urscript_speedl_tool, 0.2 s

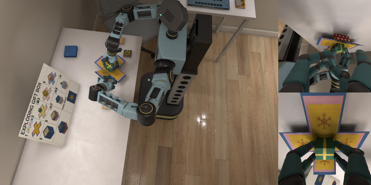R -169 1251 681, -18 96 -20, 74 0 -67, 39, tips 19 -27 131, 19 28 131, -19 27 131, -19 -28 131. L -145 1186 546, 29 70 66, -91 -1 41, 58, tips 19 81 123, 19 8 118, -19 -6 127, -19 6 127. Base. Camera 2118, 2 93 37, 100 -2 0

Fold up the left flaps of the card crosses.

speedl(in_tool([0.000, 0.000, 0.000, 0.00, 0.00, 0.00]), a=5) # right
rq_move(200) # right
set_thumb([0.000, 0.000, 0.000]) # right
set_index([0.000, 0.000, 0.000]) # right
set_middle([0.000, 0.000, 0.000]) # right
set_ring([0.000, 0.000, 0.000]) # right
speedl(in_tool([0.020, -0.033, -0.005, 0.00, 0.00, 0.00]), a=5) # left
rq_move(124) # left
set_thumb([0.000, 0.000, 0.000]) # left
set_index([0.000, 0.000, 0.000]) # left
set_middle([0.000, 0.000, 0.000]) # left
set_ring([0.000, 0.000, 0.000]) # left
set_base([0.000, 0.000, 0.00])
